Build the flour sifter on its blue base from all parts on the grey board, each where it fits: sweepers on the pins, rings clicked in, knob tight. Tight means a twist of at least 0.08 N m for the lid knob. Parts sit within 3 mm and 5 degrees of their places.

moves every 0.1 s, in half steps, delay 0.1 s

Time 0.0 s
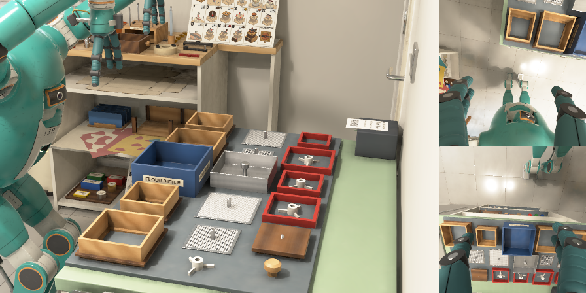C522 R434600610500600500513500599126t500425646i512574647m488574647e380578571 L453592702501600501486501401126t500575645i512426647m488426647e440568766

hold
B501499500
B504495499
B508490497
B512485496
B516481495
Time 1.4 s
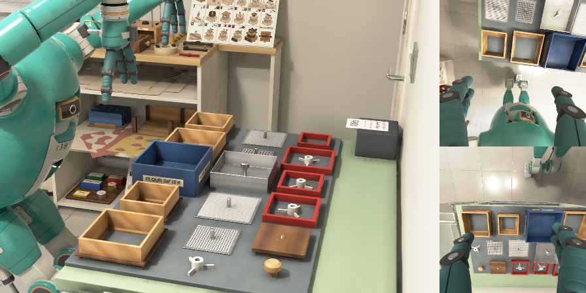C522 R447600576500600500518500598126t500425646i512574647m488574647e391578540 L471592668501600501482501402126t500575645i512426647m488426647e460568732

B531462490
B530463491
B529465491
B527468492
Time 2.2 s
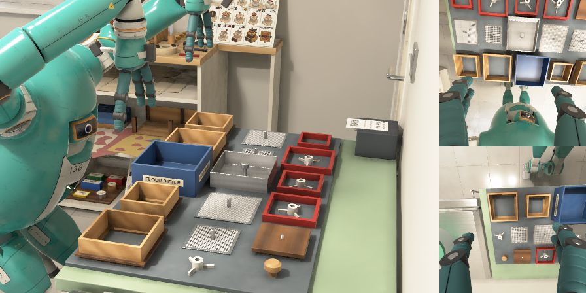C522 R460600538500600500523500597126t500425646i512574647m488574647e402578505 L488592628501600501476501403126t500575645i512426647m488426647e481568693

B512486496
B508491498
B504496499
hold
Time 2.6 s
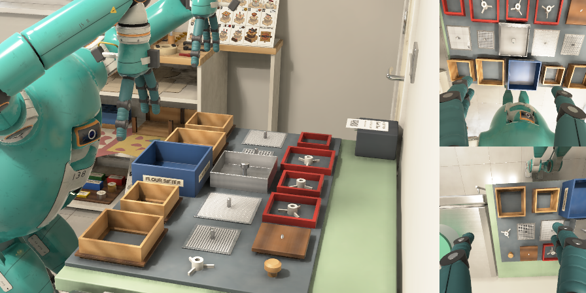C522 R462600529500600500524500597126t500425646i512574647m488574647e404578497 L492592619501600501475501403126t500575645i512426647m488426647e485568684

hold
hold
hold
hold
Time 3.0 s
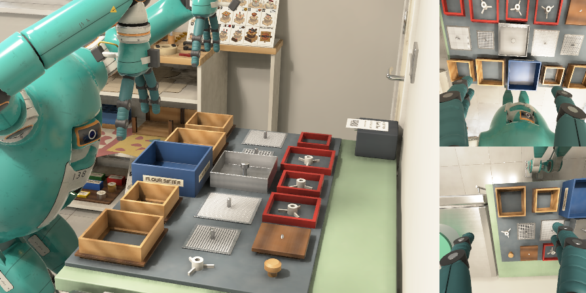C522 R462600529500600500524500597126t500425646i512574647m488574647e404578497 L492592619501600501475501403126t500575645i512426647m488426647e485568684

Lt500503499i500497499m500497499
Lt500511494i500489495m500489495
Lt500520487i500480488m500480488
Lt500522482i500477484m500477484
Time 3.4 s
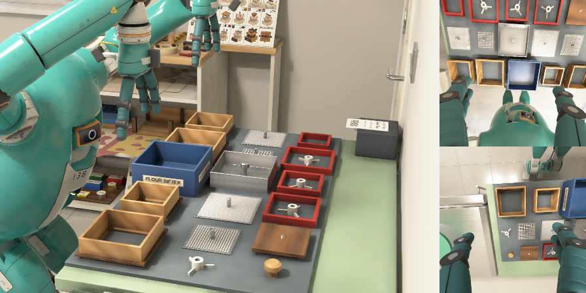C522 R462600529500600500524500597126t500425646i512574647m488574647e404578497 L492592619501600501475501403126t500579644i512422645m488422645e486568684

Lt500517486i500482487m500482487
Lt500509492
hold
hold
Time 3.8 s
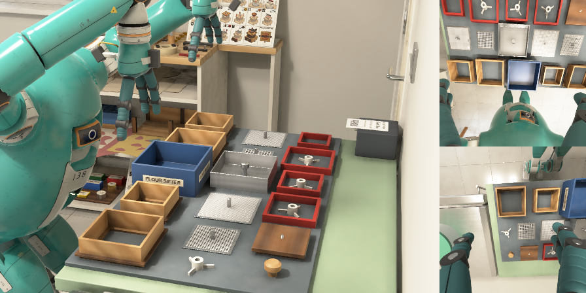C522 R462600529500600500524500597126t500425646i512574647m488574647e404578497 L492592619501600501475501403126t500601627i512399630m488399630e486568684

R510510515t500501500i500499500m500499500 L500508506500492500500t500498501i500501501m500501501e494492513
R523520534t500510500i500490500m500490500 L500518513500484500500t500490508i500511506m500511506e490488528
R538532557t500512500i500488500m500488500 L500528523500474500500t500488510i500513508m500513508e484482539
R548542572t500510499i500489499m500489499 L499536527500466500500t500493506i500511506m500511506e487490544
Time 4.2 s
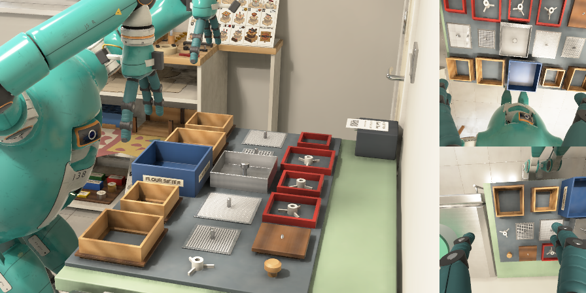C522 R465602532500600500524500597124t500428646i512570647m488570647e407577498 L492594620501600501481501402126t500599628i512401631m488401631e484567687

R552548578t500508499i500490499m500490499 L498538529500462500500t500493504i500502501m500502501e493502544
R554550578t500506500i500489500m500489500 L499540531500460500500t500497502i500502502m500502502e498510543
R556548581t500506500i500488500m500488500 L499540531500462500500t500493504i500506503m500506503e498512541
R554546580t500506500i500488500m500488500 L500542529499462502500t500486507i500512506m500512506e499512539
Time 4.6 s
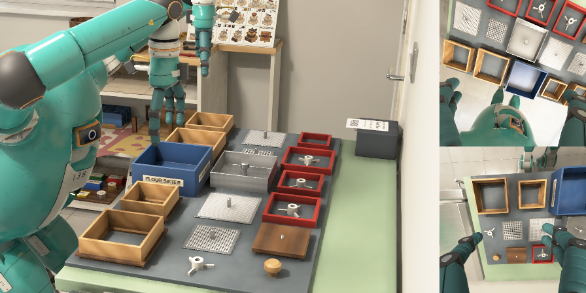C522 R475612548499600500525500597097t500441645i512555646m488555646e420575503 L491602626501600501508501400126t500589636i512410637m488410637e483567696

R554548580t500507500i500488500m500488500 L500542529499462502500t500501500i500499500m500499500
R554548580t500508500i500488500m500488500 L499540531500462500500i500496498m500496498
R554550580t500509500i500488500m500488500 L499540531500462500500
R554548580t500509500i500488500m500488500e564508558 L499540531500462500500
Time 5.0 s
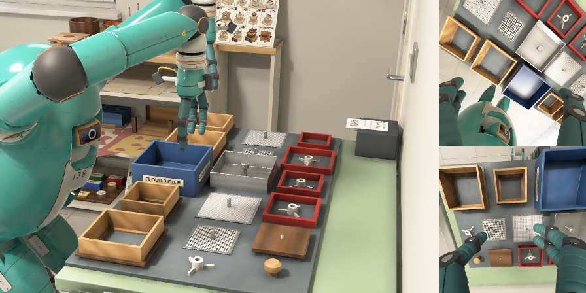C522 R487622566499600500525501597074t500449646i512540647m488540647e435576513 L491611633500600501536501407126t500586638i512414639m488414639e482569704

R554548580t500509500i500488500m500488500 L500542529500462500500
R554548580t500509500i500495500m500495500 L498540529500460500500
R554546578t500512500i500495500m500495500 L497538530500462500500
R554548578t500512500i500497500m500497500e555522574 L499540531500462500500
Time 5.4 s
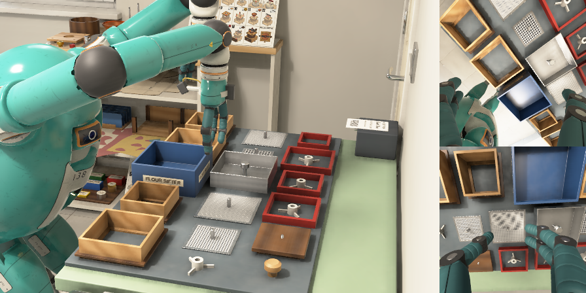C522 R499633583499600500525500597050t500460646i512527647m488527647e449579527 L491620639500600501561500421126t500589637i512412638m488412638e481573711

R554548580i500499500m500499500e551522582 L499542531500462500500
R552548580t500506499i500493499m500493499e547530582 L499542531499462502500
R548546572t500503500i500499500m500499500e540534578 L500540529499462502500
R542538562t500507498i500495499m500495499e531530572 L500540529500462500500
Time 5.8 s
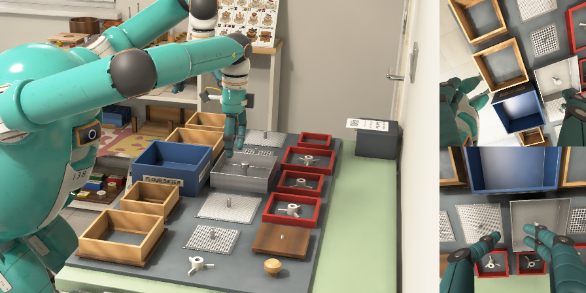C522 R510643600499600500525501597035t500472645i512524646m488524646e461584544 L490629646500600500581500441126t500589637i512412638m488412638e479576719

R528524539t500515496i500491497m500491497e516516546 L498540529500462500500
R515510521t500500501i500502500m500502500 L498538529500464500500
R506504508 L498530522500472500500
Rt500493502i500506502m500506502 L500520515500480500500
